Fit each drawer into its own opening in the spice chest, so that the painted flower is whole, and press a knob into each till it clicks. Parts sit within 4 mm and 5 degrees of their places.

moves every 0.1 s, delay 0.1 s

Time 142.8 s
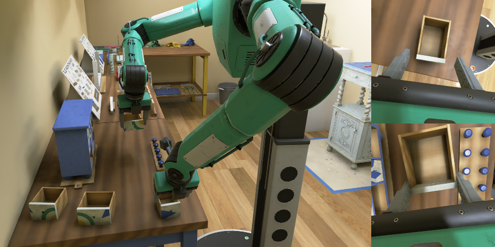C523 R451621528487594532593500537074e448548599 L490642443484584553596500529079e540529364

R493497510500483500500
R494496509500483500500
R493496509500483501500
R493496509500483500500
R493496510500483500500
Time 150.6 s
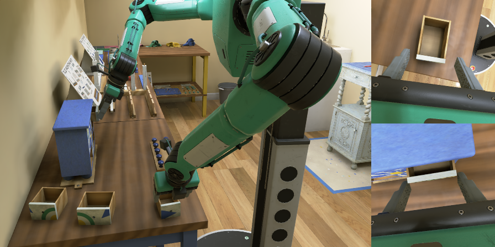C523 R417617543449586489479500598082e453528631 L490642443484584553596500529079e539528364

R503499501499500503500
hold
hold
R501500501500500500464
hold
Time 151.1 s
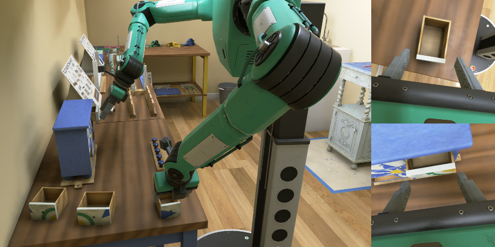C523 R418617543444582488479500598082e454530633 L490642443484584553596500529079e539528364

hold
hold
hold
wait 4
R500499501
R498499501
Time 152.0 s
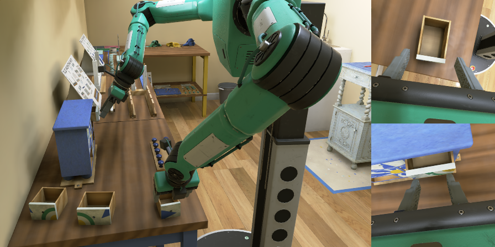C523 R418617543444582488479500598046e454530632 L490642443484584553596500529079e539528364

R496500500
R496500500
R496499500
R495499500
R495499499
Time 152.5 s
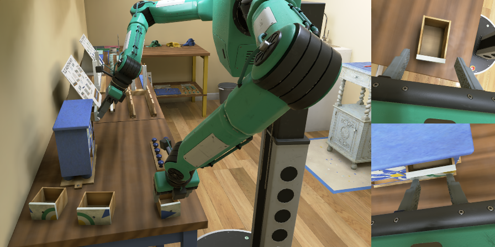C523 R416617542444582488479500598046e454530632 L490642443484584553596500529079e539528364

R496499499
R496499499
R496499500
R496499500
R496499500
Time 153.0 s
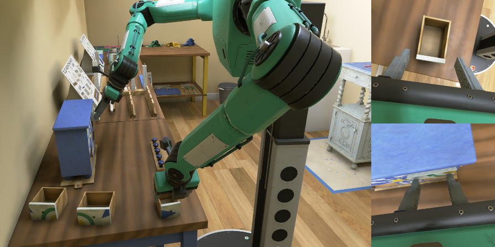C523 R413617542444582488479500598046e453529631 L490642443484584553596500529079e539528364

R496499500
R496499500e498497497
R495499500e497497495
R496499500
R501499501
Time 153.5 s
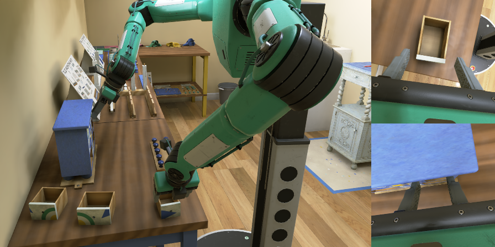C523 R410617541444582488479500598046e452528629 L490642443484584553596500529079e540529364

hold
hold
hold
hold
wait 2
R503499502
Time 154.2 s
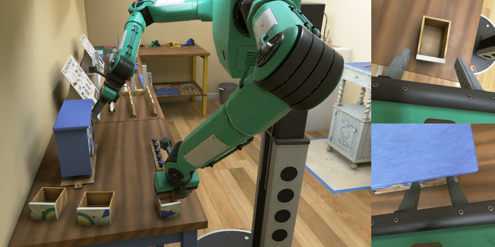C523 R410617541444582488479500598046e452528629 L490642443484584553596500529079e540529364

R506499503
R510499503
R513499504
R516499506499501499500
R518500509499502498500
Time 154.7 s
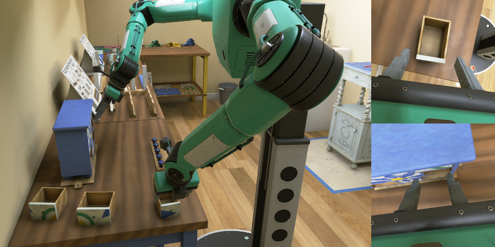C523 R415617542444582488479500598046e453529631 L490642443484584553596500529079e540529364

R519502513499503495500
R519503516498505493500
R518503519498507492500
R517504521497508490500
R515505522497509488500
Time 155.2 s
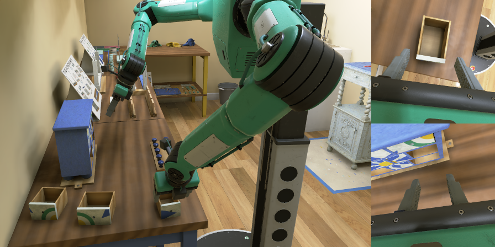C523 R424619550453588490488505599046e457529638 L490642443484584553596500529079e540529364

R515506524496509486503
R514505524496510486500
R514505524497510486497
R514504524497510487500
R515504523496510487495
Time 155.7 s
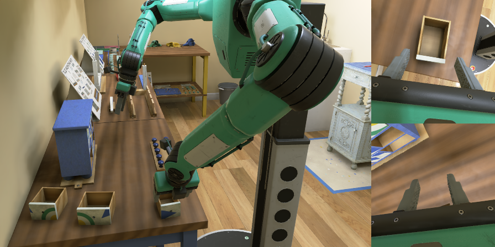C523 R432622562475596490509512599044e463528648 L490642443484584553596500529079e540529364

R515505522496510486500
R515505522496510486500e512496514
R515504522496510486500
R516504523497510486500
R515504523497510486503
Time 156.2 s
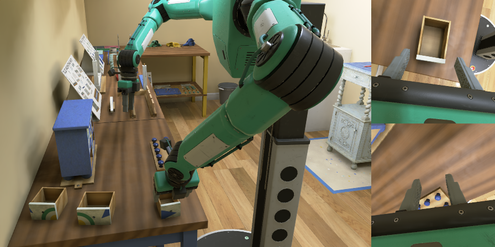C523 R440624574498599485531515594043e471526658 L490642443484584553596500529079e540529364

R514502522497510487500
R513502522496510487495
R514502522496510486500
R514503521497510486500
R513503521497510487500
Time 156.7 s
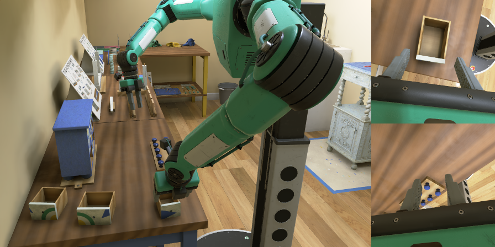C523 R447626586519595477552510585041e480527666 L490642443484584553596500529079e540529364

R513503520497509488500
R512502518497508489500
R509502515497507491500
R508502511498505493500e504500503
R506501508499503495500
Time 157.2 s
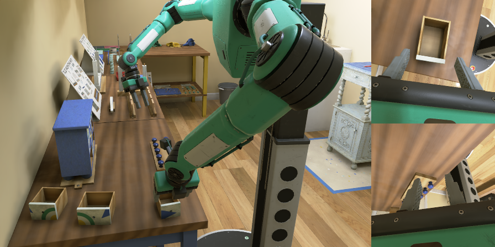C523 R453628595534588468566503575041e488529671 L490642443484584553596500529079e540529364

R504500505499502496500
R503500503
hold
hold
hold
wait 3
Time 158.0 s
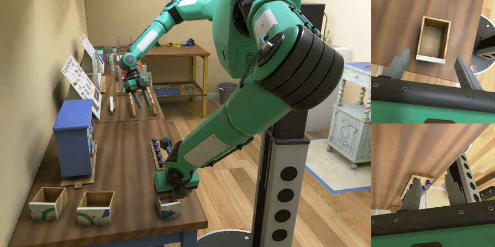C523 R454628597537586466568500574041e489529671 L490642443484584553596500529079e540529364

R501499499
hold
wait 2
L501502501
L501505501
L501508501
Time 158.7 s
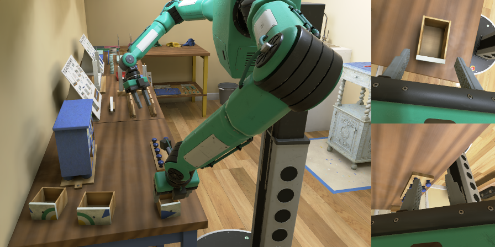C523 R454628597537586466568501574041e488529671 L490642443484584552596500529079e540529364

L500511502
L499514502
L499516502
L500516503
L500515502
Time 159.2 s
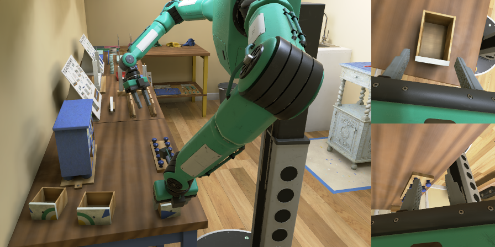C523 R454628597537586466568500574041e488529671 L489650444484584553596500529079e534533365

L500512502
L500509502
L500506502
L501503500
L501501500
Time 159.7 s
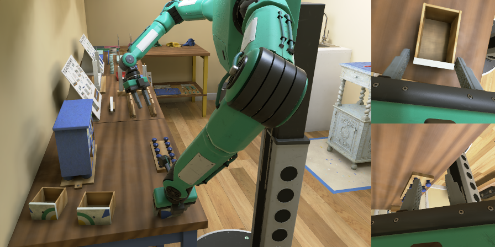C523 R454628597537586466568500574041e488529671 L489655445484584553596500529079e530537367

hold
hold
hold
L501499501500500500469
hold
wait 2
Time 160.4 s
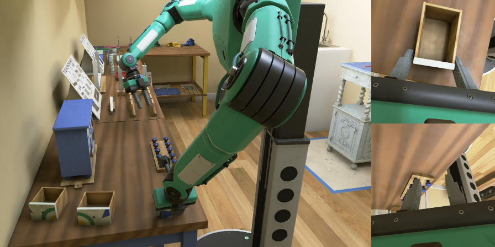C523 R454628597537586466568500574041e489529671 L489656445484584553596500529058e530538367

hold
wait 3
L502497500
L502494500
L500490501
L499487503
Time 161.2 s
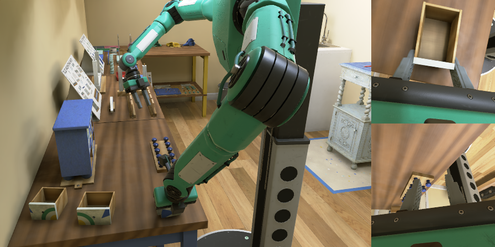C523 R454628597537586466568500574041e488529671 L489654445484584553596500528058e531537367

L497485507499498500500
L493484512499496500500
L490483517500494500500
L488482521500492500500
L484483526499491499500
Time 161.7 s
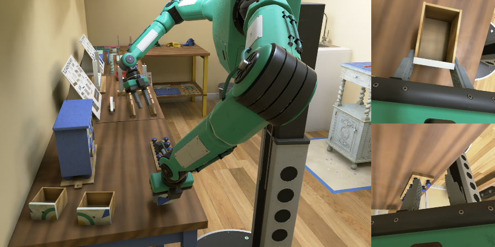C523 R454628597537586466568500574041e489529671 L485646451481584550594500535058e533536366

L481485530499489499500
L478485533499488499500
L478485533499487500500
L478485534499487500500
L478486535499487499500
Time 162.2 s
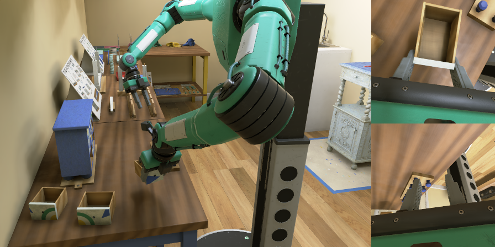C523 R454628597537586466568500574041e488529671 L473638467472586543584500554058e527546370

L478487535498487499500
L479487535499487500500e469526524
R501500500 L480489535499487500500
L480491535499486501500
L481494536500485501500
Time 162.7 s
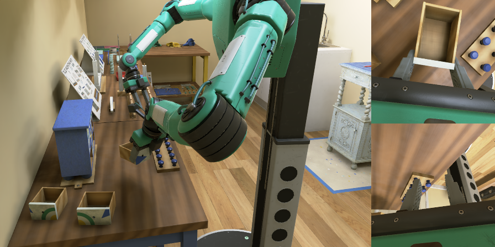C523 R454628597537586466568500574041e488529671 L461632487464587533568500573058e512560381

L482495536500484501500
L484497537500484501500e473529542
L485497538500484502500e474528545
L484498537501483502500e478527547
L484498537501483502500
